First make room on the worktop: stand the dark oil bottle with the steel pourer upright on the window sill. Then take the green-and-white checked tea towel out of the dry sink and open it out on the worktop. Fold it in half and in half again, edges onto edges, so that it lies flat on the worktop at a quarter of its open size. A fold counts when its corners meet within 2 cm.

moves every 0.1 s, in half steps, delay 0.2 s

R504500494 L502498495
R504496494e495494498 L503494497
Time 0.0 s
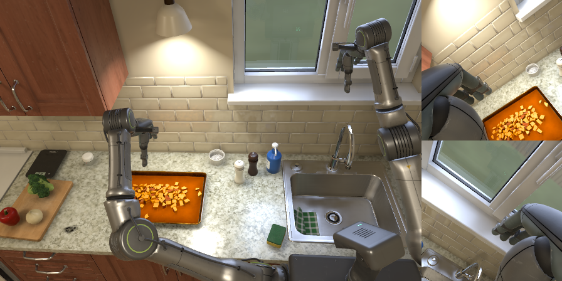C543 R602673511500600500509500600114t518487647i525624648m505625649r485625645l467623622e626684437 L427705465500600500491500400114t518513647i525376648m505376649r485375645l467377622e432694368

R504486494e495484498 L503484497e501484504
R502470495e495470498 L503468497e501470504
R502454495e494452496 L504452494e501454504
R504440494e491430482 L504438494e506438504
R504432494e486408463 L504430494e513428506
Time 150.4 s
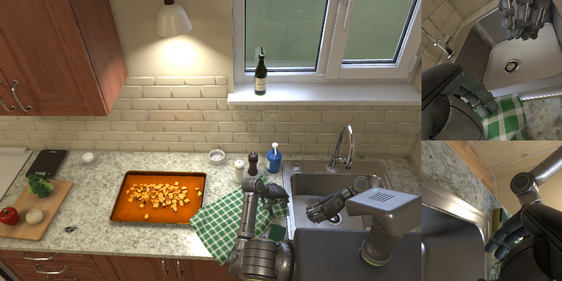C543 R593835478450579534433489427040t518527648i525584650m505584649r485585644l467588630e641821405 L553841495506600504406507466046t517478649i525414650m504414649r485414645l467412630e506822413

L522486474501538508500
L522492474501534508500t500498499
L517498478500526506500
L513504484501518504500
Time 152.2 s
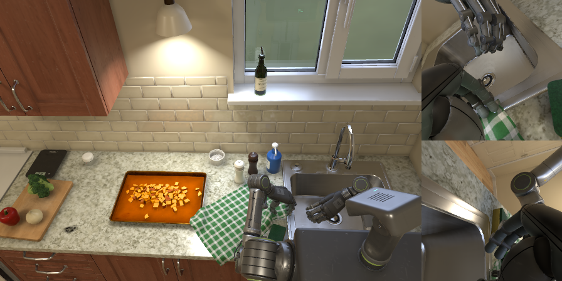C543 R594835478450579534433489427040t518527648i525584650m505584649r485585644l467588630e641821405 L557842489501600504400502495043t518475648i525414649m504414649r485414645l467412630e512822416

hold
hold
hold
Li500500499
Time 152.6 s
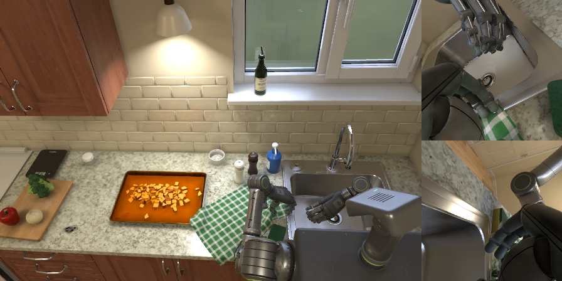C543 R594835478450579534433489427040t518527648i525584650m505584649r485585644l467588630e641821405 L557842489501600504400502495043t518475648i525415649m504414649r485414645l467412630e512822416

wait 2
L499500498
L500502500500494500500i500500501
L503502501500486500500
L504502505500476500500
L505504507500470500500
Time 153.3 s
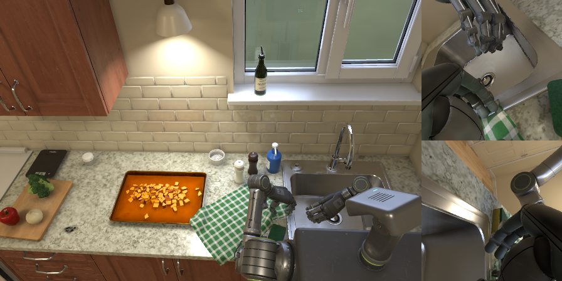C543 R594835478450579534433489427040t518527648i525584650m505584649r485585644l467588630e641821405 L557842490501600504400502493042t518475648i525415649m504414649r485414645l467412630e512822416

L507502508500466500500
L507502508501464502500i500498500
L507502506501466502500
L507500506501470502500
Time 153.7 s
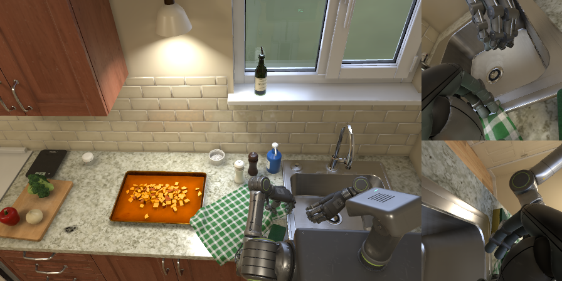C543 R594835478450579534433489427040t518527648i525584650m505584649r485585644l467588630e641821405 L558842491501600504403502477042t518475648i525416649m504414649r485414645l467412630e514823413

L503500503501480502500i500497501
L503502501500488500500
hold
L501502497
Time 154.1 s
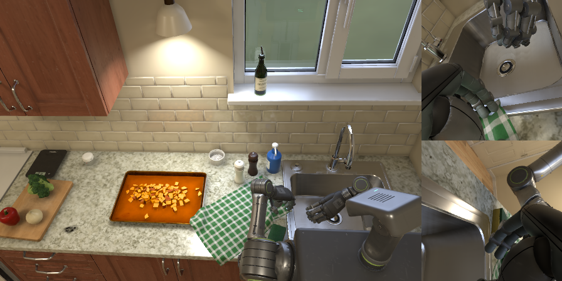C543 R594835478450579534433489427040t518527648i525584650m505584649r485585644l467588630e641821405 L559842492500600504407502462043t518475648i525414649m504414649r485414645l467412630e516824410

hold
hold
L497486497
L490466497
L478438493501502502500
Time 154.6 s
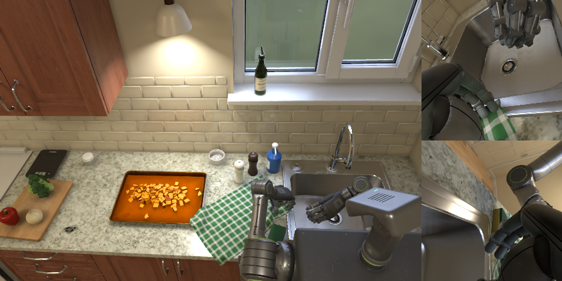C543 R594835478450579534433489427040t518527648i525584650m505584649r485585644l467588630e641821405 L559842492500600505408502461043t518475648i525414649m504414649r485414645l467412630e516824410

L461422483501506502500i500501499
L434432461498512501500
R497498499 L409454441498518501500
R486500503499498498500 L392478424496524500500
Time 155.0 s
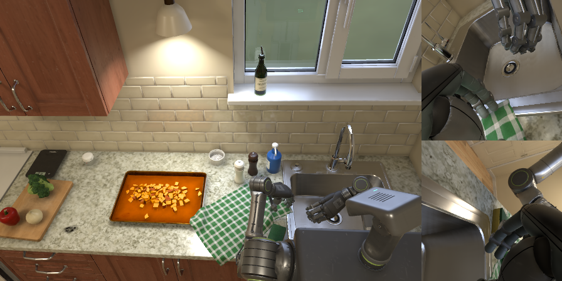C543 R594835478450579534433489427040t518527648i525584650m505584649r485585644l467588630e641821405 L555833491500600505407502462043t518475648i525414649m504414649r485414645l467412630e509823414

R472502511497496497500 L384490416496526500500
R455504517495492493500 L383498412496528500500
R443506526495490493500 L381500413496528501500
R437506531495490493500 L383500412496528501500
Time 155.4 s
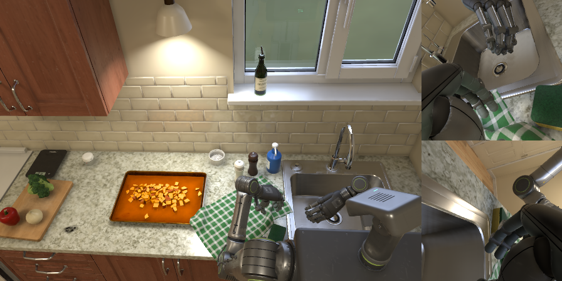C543 R591835479450580533434489426040t518527648i525584650m505584649r485585644l467588630e638819408 L538829479500600504403501475043t518475648i525414649m504414649r485414645l467412630e485821408

R436504533496488495500 L383500412496526501500
R436502533500486500500 L383500412496526500500
R439500536503486503500 L383500412494526500500
R440498538507484506500 L386500413494526500500
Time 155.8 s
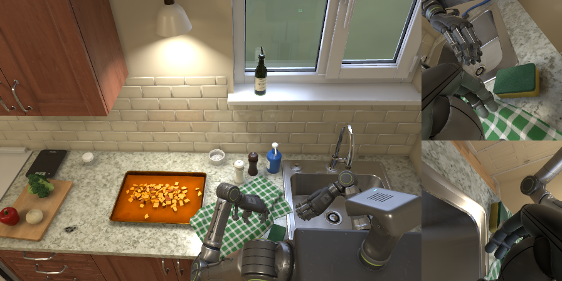C543 R580837484451583527438489422040t518527648i525584650m505584649r485585644l467588630e631813416 L518829466500600503401500490043t518475648i525414649m504414649r485414645l467412630e460813396

R440496540509484507500 L391504415496524501500
R443496541510484509500 L403514426496520501500
R444498538508484510500 L416524436498516501500
R448506533508486510500 L430538450498510501500
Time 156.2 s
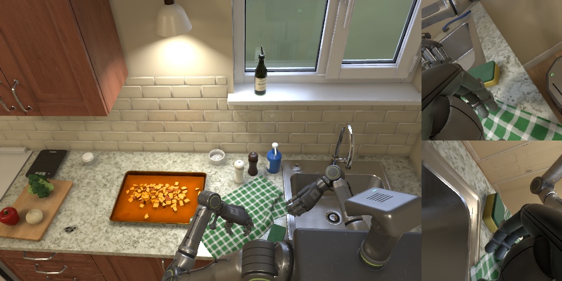C543 R570837491446580525446490416040t518527648i525584650m505584649r485585644l467588630e626806424 L499830452500600501400500504043t518475648i525414649m504414649r485414645l467412630e439799383

R454514526507490508500 L441548458498506501500
R465520515 L456548468
R473522508 L467540476
R486516503 L482524486
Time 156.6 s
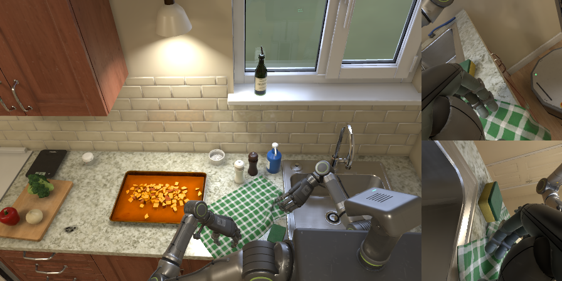C543 R561838497440577523453491412040t518527648i525584650m505584649r485585644l467588630e624799431 L487836444500600500401500510043t518475648i525414649m504414649r485414645l467412630e432794373

hold
R501502497500500500500 L499502496
hold
hold
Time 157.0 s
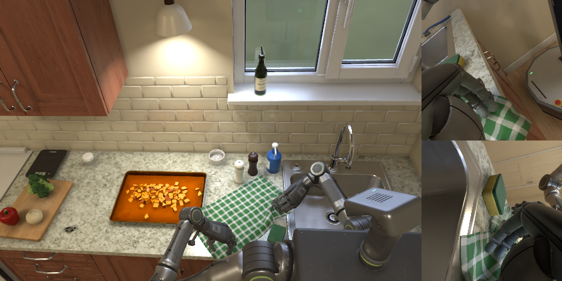C543 R558841498440576524454491412040t518527648i525584650m505584649r485585644l467588630e623798432 L484841442500600500401500511043t518475648i525414649m504414649r485414645l467412630e432794370

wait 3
R504496499 L504496499
hold
hold
L503498497
hold
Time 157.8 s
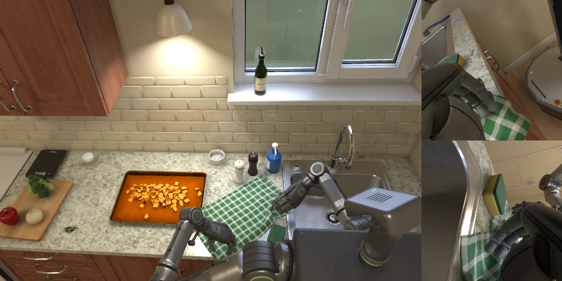C543 R558841498440576524454491412040t518527648i525584650m505584649r485585644l467588630e623798432 L484841442500600500401500511043t518475648i525414649m504414649r485414645l467412630e432794370

hold
R503500497 L501502497
R503506497 L501508497
R505508496 L501512497
R505504496
L504506499
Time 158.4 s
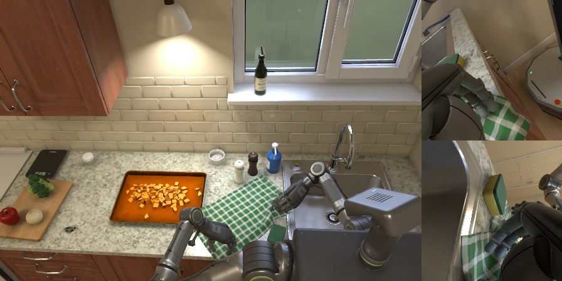C543 R558841498440576524454491412040t518527648i525584650m505584649r485585644l467588630e623798432 L484841441500600500401500511043t518475648i525414649m504414649r485414645l467412630e433795370

L504504499
R501498497 L501504497
L501504497
hold
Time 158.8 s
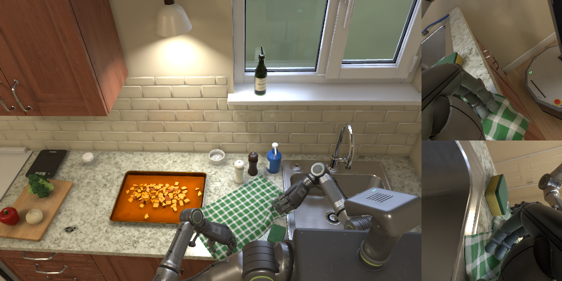C543 R558842498440576524454491412040t518527648i525584650m505584649r485585644l467588630e623798431 L484843441500600500401500511043t518475648i525414649m504415649r485414645l467412630e433796370

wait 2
R501500497 Lt501499500
R501504497
R501508497 Li500500501
R501510497 Lm501499500
R501512497
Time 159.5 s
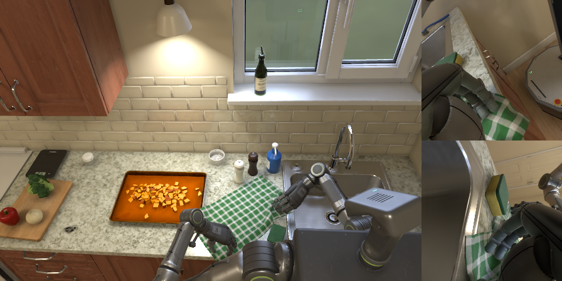C543 R558843498440576524454491412040t518527648i525584650m505584649r485585644l467588630e623798432 L484843441500600500401500511043t518475648i525414649m504415649r485414645l467412630e433796370

R501498497 L502498499
hold
Rt502500500i500501500 Lm499500500
Rt502500500
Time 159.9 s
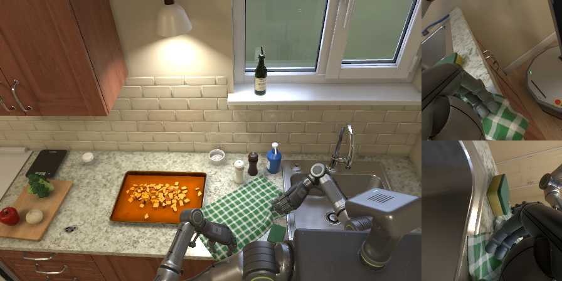C543 R558843497440576524454491412040t517527648i525584650m505584649r485585644l467588630e623798432 L484843441500600500401500511042t518474648i525415649m505414649r485414645l467412630e434796370

hold
Rt502500500
Rt501502500i500497500m500499501r500498500l500498500 L501500497t500499500i500503500m500502500r500502500l501502500
R502500499t501505500i500494500m500496501r500495500l500495500 Lt500496500i500506500m500505500r500505500l501504500
R502502499i500494500m500495500 Li500507499r500505500
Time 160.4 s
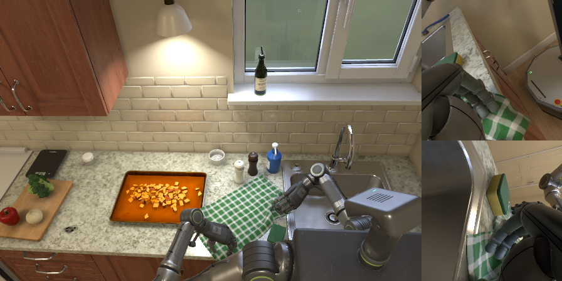C543 R558843498440576524454491412040t517527648i525584650m505584649r485584644l467587630e623798432 L484843442500600500401500511042t518474648i525415650m504414649r485414645l467412630e433796370

Rt501505500i500494500m500494500r500496500l500495500 L501502497t499496500i500507499m500505500r500505500l500504500
R503502497t501505500i500493500m500494500r500496500l500495500 Lt499496500i500506500m500505500r500505500l500504500
Ri501492499m500494500r500496500l501495500 Lm500505500r500505500l500505500
Rt500504500i501491499m500494499r500496500l501494500 Lt500496500i500504500m500505500r500505500l500505500
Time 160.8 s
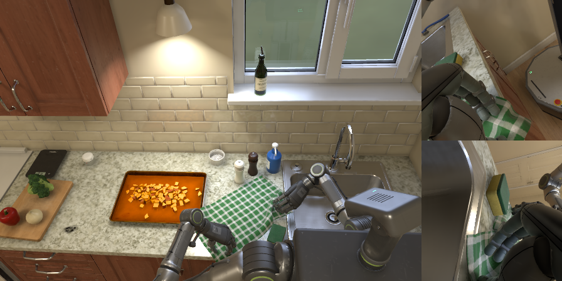C543 R558843498440576524454491412027t518533648i524579650m505577650r485579644l467581630e623798432 L484843441500600500401500511030t518469648i525423649m505421649r485421645l467417630e434796370

Rt500504500i501491499m500494500r500496500l500494500 Lt500496500i500506500m500505500r500505500l500506500
Rt500504500m500495500r500496500l500495500 Lt500496500m500505500r500505500l500506500
Rt500505500i500491499m500495500r500496500l500495500 Lt500496500i500506500m500505500r500505500l500506500
Rt500505500i500491499m500494500r500496500l500494500 Lt500496500i500506500m500505500r500505500l500506500
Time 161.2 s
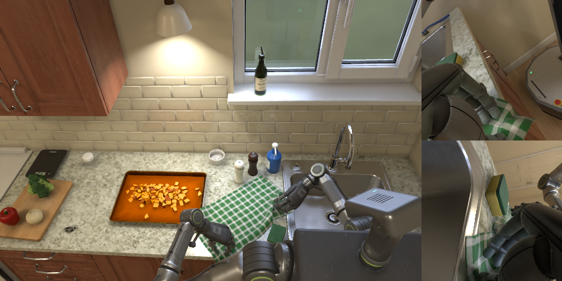C543 R558843497439576523454490412016t518538648i525573650m505570649r485573644l467573630e623798432 L484843441500600500401500511019t518465648i525429650m505427649r485428645l467425630e434796370

Rt500505500i500491499m500495500r500496500l500494500 Lt500495500i500506500m500505500r500505500l500506500
Rt500505500i500490499m500495500r500495500l500494500 Lt500495500i500506500m500505500r500505500l500506499
Rt500505500i500490499m500494500r500495500l500494500 Lt500495500i500507499m500505500r500505500l500506499
Rt500505500i500489498m500494500r500495500l500494500 Lt500495500i500507499m500505500r500505500l500506500
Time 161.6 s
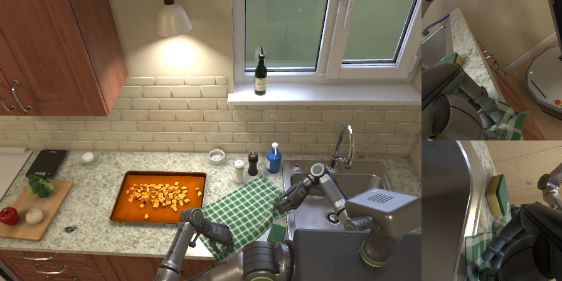C543 R558842497439576523454490412004t518544648i525569651m505563649r485568645l467566630e623798432 L484843441500600500401500511007t518459648i525435650m505434649r485434645l467432630e434796370

Rt500505500i500489497r500495500 Lt500495500i500506499m500505500r500505500
Rt500505500r500495500 Lt500494500m500505500r500505500l500504500
Rt500506500r500495500 Lt500496500m500505500
Rt500505499i500496499m500498499r500496500 Lt500493498i499505498m500501499
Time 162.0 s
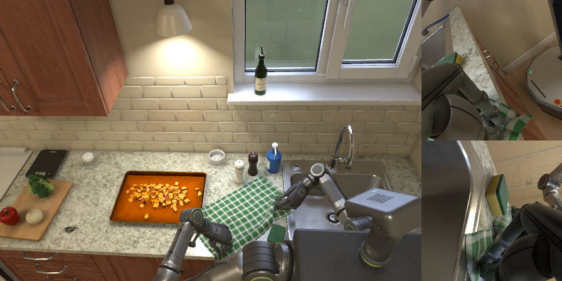C543 R558843497439576523454490412000t518548649i525561650m505558650r485562645l467560630e623798432 L484843441500600500401500511000t518456649i526440650m504440649r485440645l467439630e434796370

Rt500508497i500494498m500497499 Lt501488496i499508497m500502498
Rt501512496i500491497m500496498 Lt501486496i499508497m501502499
Rt501512496
hold
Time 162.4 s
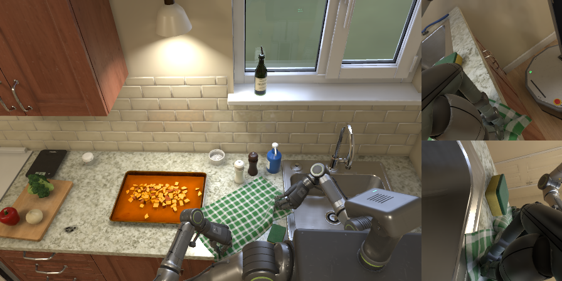C543 R558842497439576523454491412000t518550649i525561650m505557650r485558645l467560630e623798432 L484843441500600500401500511000t518456649i525441649m505443648r485442645l467440630e434796370

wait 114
R504500499t501509497i499494498m500499499r500502500l500502500
R504500500t500496499i500508502m500511501r499510501l499507501
Rt500482500i501519500m500523500r499521501l499521501
R506496498t500477500i501523500m500524501r500526501l500523500
R512488491t500480500i500522499m501513499r501517499l501516499
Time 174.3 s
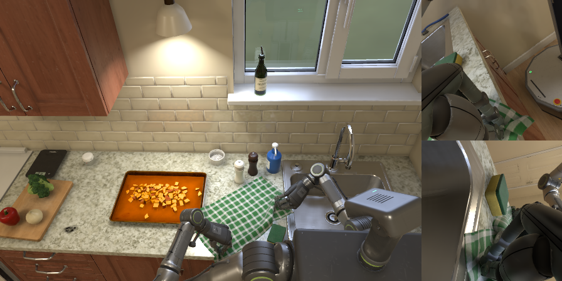C543 R558842498440576524454491412000t518548648i525563650m504563650r485564645l466565631e623798432 L484843441499600500401499511000t518455649i526440649m505443649r485442645l467440630e434796370

R520476484500502500500i499517497m500509499r501510499l502509499
R523472481495510504500i499505499l501506499
R521474481489518511500r500502500
R515484484482528515500i500497501
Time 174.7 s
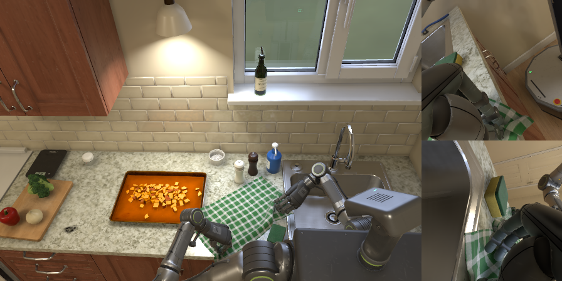C543 R560840497440576524453491412043t518526648i525589648m505584649r485586645l467586630e624801429 L484843441500600500401500511000t518455649i526440649m505443649r485442645l467440630e433796370

R508490486479534517500
R506496487477536517500
R505498490474536516500
R509500490472534515500
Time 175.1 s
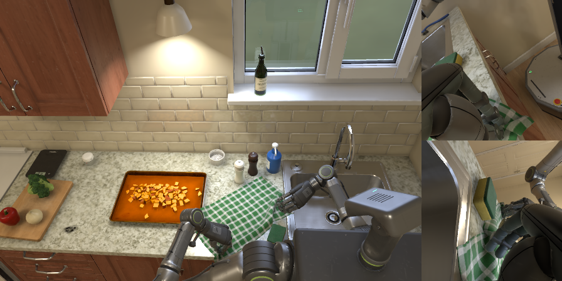C543 R562838494438574526441479422044t518525648i525587649m504586649r485587645l467590630e627807423 L484843441500600500401500511000t518455649i526440649m505443649r485442645l467440630e433796370

R512500493471534513500
R516500492468532512500
R519498493466532511500
R523498493465530509500
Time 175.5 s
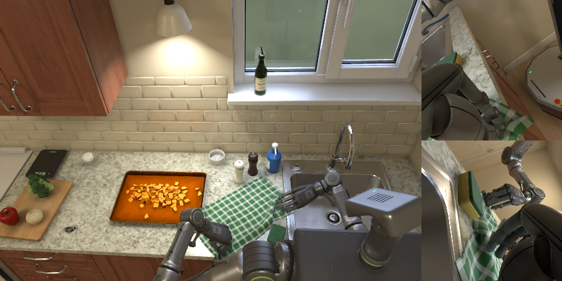C543 R563838493438574527430462440044t518525648i525586649m504586649r485587645l467590630e629812417 L484843441500600500401500511000t518455649i526440649m505443649r485442645l467440630e434796370

R526498494463528510500
R526498494462526508500
R526498494462526508500
R526500496462526506500
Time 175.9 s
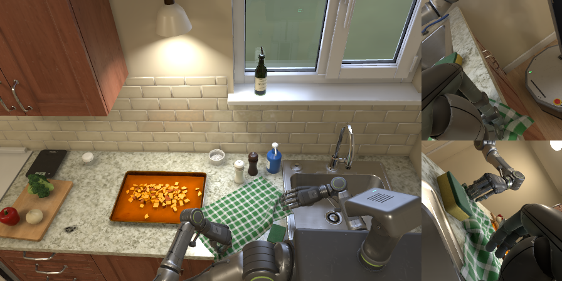C543 R567838492438575522424448462044t518525648i525586649m504586649r485587645l467590630e633815413 L484843441500600500401500511000t518455649i526440649m505443649r485442645l467440630e434796370

R526502496462526506500
R525506497461526504500
R520508497464524501500
R508518499468520495500
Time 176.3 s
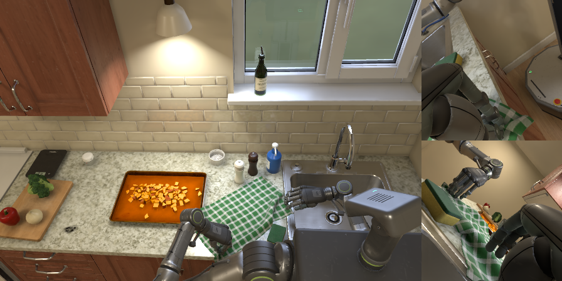C543 R571838491438577514422439486044t518525648i525586649m504586649r485587645l467590630e636818410 L484843441500600500401500511000t518455649i526440649m505443649r485442645l467440630e434796370

R496528501477514491500
R488532502486508490500
R485530501
R491520499497502497500
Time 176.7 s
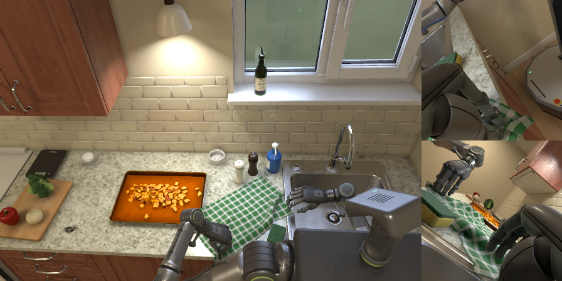C543 R572842491441580507420440506044t518525648i525586649m504586649r485587645l467590630e635819409 L484843441499600500401499511000t518455649i526440649m505443649r485442645l467440630e434796370

hold
hold
R501500497
hold
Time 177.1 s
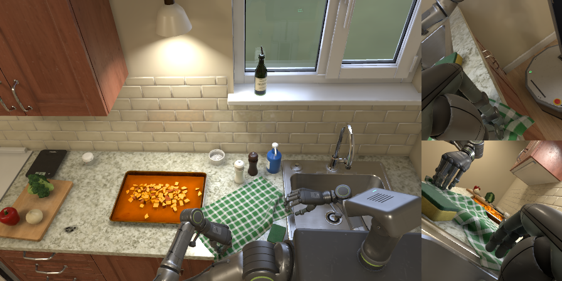C543 R571845492442582505419442508044t518525648i525586649m504586649r485587645l467590630e634818409 L484843441499600500401500511000t518455649i526440649m505443649r485442645l467440630e434796370

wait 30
R502502499
R502506499
hold
hold
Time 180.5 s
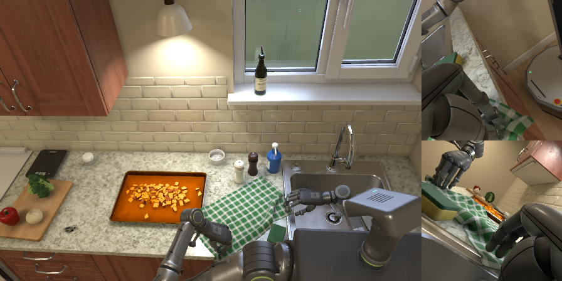C543 R570846492442582505419442508044t518525648i525586649m504586649r485587645l467590630e634818409 L484843441500600500401500511000t518455649i526440649m505443649r485442645l467440630e434796370

R501500497501500502500
R501500497501500504500
R503502497501500508500
R507502497502500510500
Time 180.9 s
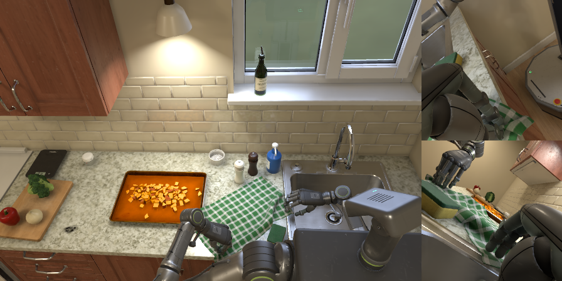C543 R570846492442581506419442508044t518525648i525586649m504586649r485587645l467590630e634818409 L484843441500600500401500511000t518455649i526440649m505443649r485442645l467440630e434796370

R512502498501500513500
R516502496501500515500
R518504495500500517500
R520506497503500518500
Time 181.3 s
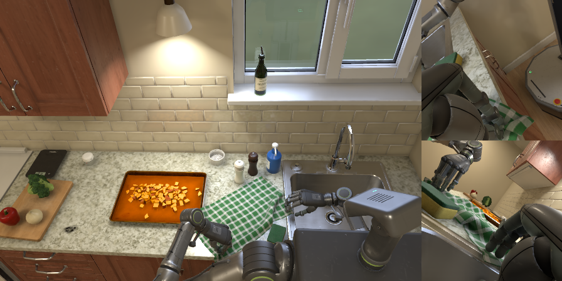C543 R571847491437577506423436507044t518525648i525586649m504586649r485587645l467590630e637819408 L484843441500600500401500511000t518455649i526440649m505443649r485442645l467440630e434796370

R520506497503500518500
R520506497502500516500
R518506497501500515500
R516504498501500513500
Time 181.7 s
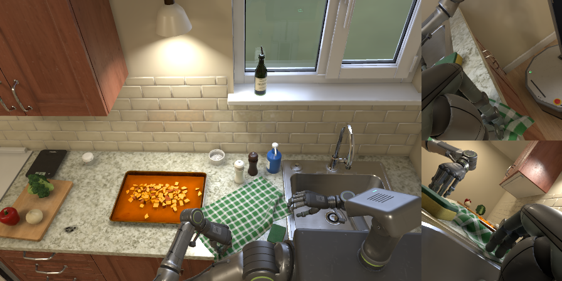C543 R574848491429570507430429507044t518525648i525586649m504586649r485587645l467590630e640819408 L484843441499600500401500511000t518455649i526440649m505443649r485442645l467440630e434796370

R512502498
hold
hold
hold
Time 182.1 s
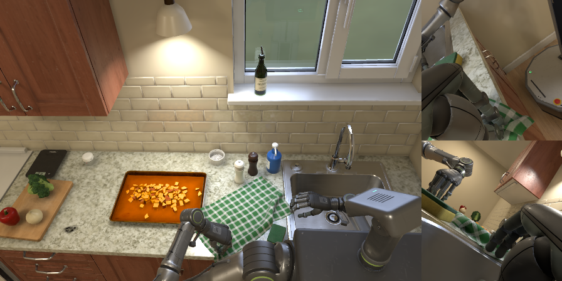C543 R576848491426566507434425506044t518525648i525586649m504586649r485587645l467590630e642819409 L484843441499600500401499511000t518455649i526440649m505443649r485442645l467440630e434796370

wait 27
R497494493501500497500
R492488490499500492500
R486484490499500485500
R481484496498500479500
